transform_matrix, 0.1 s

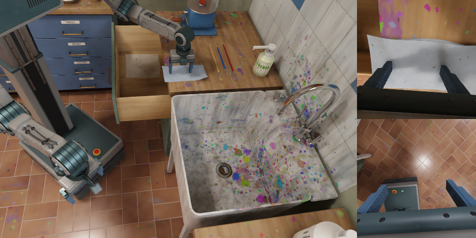R 599 -239 963, 0 0 -100, 0 -100 0, 110. L 478 465 878, 1 1 -100, 71 70 1, 90. Camera 949 -345 1795, -27 51 -82, 80 59 10
right matrix: 1.000 0.000 -0.003 0.599 0.000 -1.000 -0.002 -0.239 -0.003 0.002 -1.000 0.963; gripper: 0.110
left matrix: -0.705 0.710 0.010 0.478 0.710 0.705 0.008 0.465 -0.001 0.012 -1.000 0.878; gripper: 0.090

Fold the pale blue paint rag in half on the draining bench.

right matrix: 1.000 0.000 -0.001 0.600 0.000 -1.000 -0.002 -0.239 -0.001 0.002 -1.000 0.963
left matrix: -0.707 0.699 0.103 0.456 0.707 0.701 0.098 0.443 -0.004 0.142 -0.990 0.892
